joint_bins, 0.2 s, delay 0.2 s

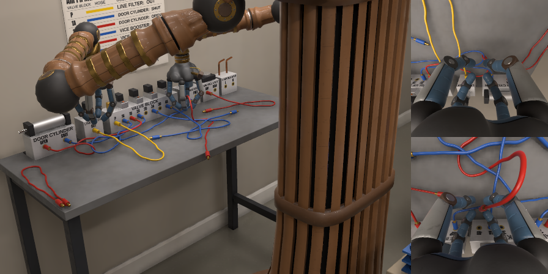R joints 35 72 -99 90 73 -82 14, 700 -133 57, -3 0 -100, 73 68 -2, 33, tips 0 -26 179, 26 0 179, 0 27 179, -26 0 179. L joints 60 66 -88 109 65 -98 1, 649 306 148, 5 0 -100, -71 70 -3, 33, tips 0 26 179, 26 0 179, 0 -27 179, -27 0 179. Torso joints 384. Base. Camera -835 1109 766, 69 -60 -40, -67 -74 -4

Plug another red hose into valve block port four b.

117 127 134 101 149 114 117 44 128 128 128 128 128 128 128 128 128 128 128 128 128 128 128 128 128 128 128 43 128 128 128 128 128 128 128 128 128 128 128 128 128 128 128 128
